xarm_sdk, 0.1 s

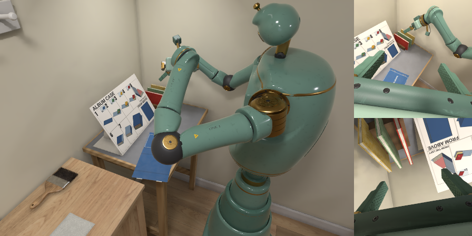R 624 -338 1094, 66 8 -75, 3 99 14, 110. L 400 40 1340, 40 -77 -50, -90 -44 -4, 110. Base. Camera 92 871 1733, 28 -76 -59, -93 -36 1
right.set_servo_cartesian([623.7, -337.7, 1093.8, 169.7, 40.2, 171.4])
right.set_gripper_position(850)
left.set_servo_cartesian([400.4, 39.6, 1340.1, -175.1, -59.9, -68.4])
left.set_gripper_position(850)
base.move(0.0, 0.0, 0.0)

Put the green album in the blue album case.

right.set_servo_cartesian([623.1, -336.9, 1094.4, 169.7, 40.3, 171.4])
left.set_servo_cartesian([399.6, 40.6, 1340.3, -175.0, -59.9, -68.4])
base.move(8.8, -12.5, 0.2)
